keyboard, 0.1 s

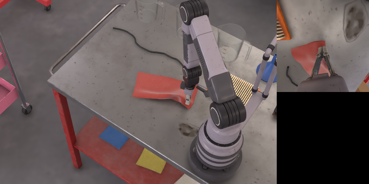R 200 1610 1066, 1 100 -3, -36 -2 -93, 0. Camera 1656, 0 82 57, 100 1 0

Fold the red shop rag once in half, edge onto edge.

-
